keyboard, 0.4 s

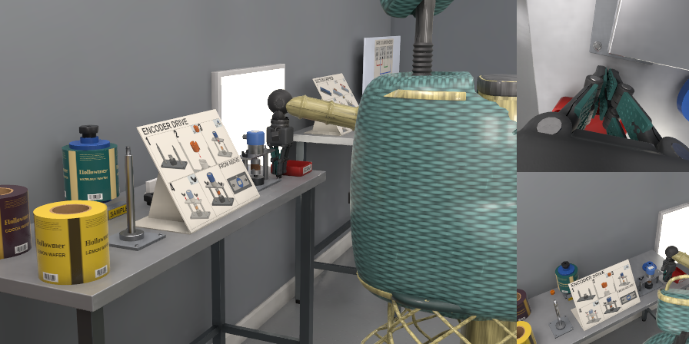R 71 487 2352, -1 100 0, -86 -1 52, 3. Camera 519, 0 21 98, 100 0 0

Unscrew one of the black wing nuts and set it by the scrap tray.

> f1 w2 x3
